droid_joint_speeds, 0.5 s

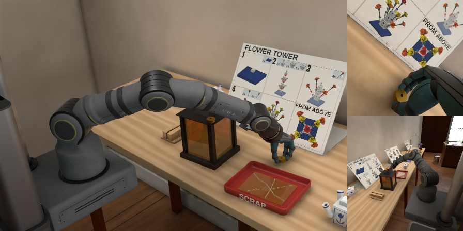R joints 55 64 30 66 -12 23 -29, 574 -319 14, 0 0 -100, 99 -16 0, 23, tips 13 20 104, 20 56 105, 6 55 106. Torso joints 595. Base. Camera -400 -1030 793, 55 70 -45, 75 -66 -10

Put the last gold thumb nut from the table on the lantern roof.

[0.00, -0.03, 0.00, 0.01, 0.00, 0.02, 0.01, 0.93, 0.000, 0.011, -0.001, 0.000, -0.007, -0.001, 0.000, -0.007, -0.002, 0.000, 0.000, 0.000, 0.000]
